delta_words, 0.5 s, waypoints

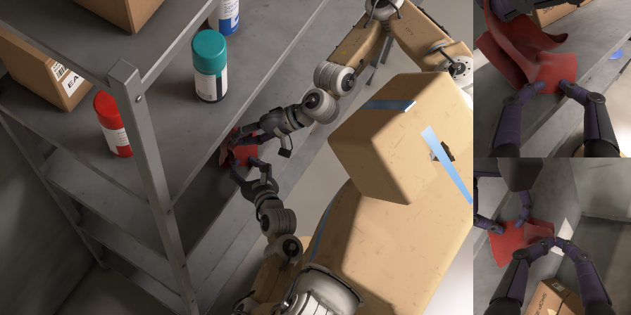R 6 1506 709, -78 62 -8, -61 -79 -6, 0, tips 0 -3 147, 0 8 149. L 23 1612 701, -32 43 84, 95 17 27, 21, tips 0 19 146, 0 -18 147. Camera 2578, 0 91 40, 100 0 0

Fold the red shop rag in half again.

R left 2 down 6 near 1 tipaway 0 open 1t500516492i500476487 L left 5 down 2 cw 6 open 10t500506500i500496500
